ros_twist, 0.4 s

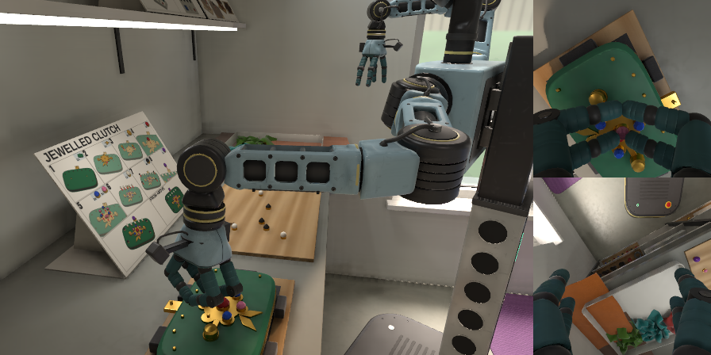R 365 -247 327, 0 0 -100, 0 100 0, 112, tips 19 -66 131, 19 66 131, -19 66 131, -19 -66 131. L 198 705 89, 0 13 -99, 100 -2 0, 0, tips 19 6 108, 19 -7 108, -19 -10 110, -19 11 110. Base. Camera -167 1001 476, 58 -73 -36, -78 -62 0

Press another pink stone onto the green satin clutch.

right_twist: {linear: {x: 0.000, y: 0.000, z: 0.000}, angular: {x: 0.00, y: 0.00, z: 0.00}}
right_gripper: {position: 0.112}
right_thumb: {thumb_x: 0.000, thumb_y: 0.000, thumb_z: 0.000}
right_index: {index_x: 0.000, index_y: 0.000, index_z: 0.000}
right_middle: {middle_x: 0.000, middle_y: 0.000, middle_z: 0.000}
right_ring: {ring_x: 0.000, ring_y: 0.000, ring_z: 0.000}
left_twist: {linear: {x: -0.004, y: 0.005, z: -0.038}, angular: {x: 0.00, y: 0.01, z: -0.01}}
left_gripper: {position: 0.000}
left_thumb: {thumb_x: 0.000, thumb_y: 0.000, thumb_z: 0.000}
left_index: {index_x: 0.000, index_y: 0.000, index_z: 0.000}
left_middle: {middle_x: 0.000, middle_y: 0.000, middle_z: 0.000}
left_ring: {ring_x: 0.000, ring_y: 0.000, ring_z: 0.000}
cmd_vel: {linear: {x: 0.000, y: 0.000}, angular: {z: 0.000}}
